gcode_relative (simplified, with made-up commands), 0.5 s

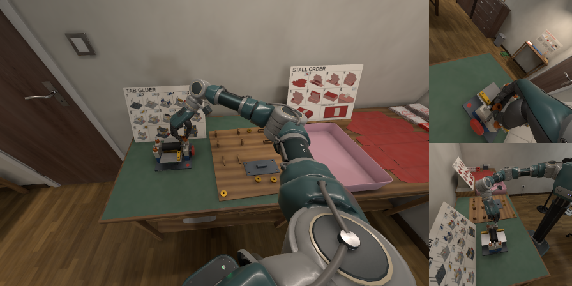R 591 -153 166, 0 1 -100, 9 100 1, 11, tips 16 33 124, 24 60 126, 6 58 125, -10 43 57, -22 42 52. Base. Head -30 47. Camera 124 -44 620, 59 -34 -73, -50 -86 0

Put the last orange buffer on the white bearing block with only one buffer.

G91 G1 X1.3 Y1.3 Z-4.1 A-0.3 B0.1 C-0.2 S0.0
M100 (thumb) -0.7 -2.0 0.1
M100 (index) 0.9 1.2 0.2
M100 (middle) 0.0 1.1 -0.1
M100 (ring) 0.1 -1.1 2.3
M100 (little) 0.6 -0.9 2.0
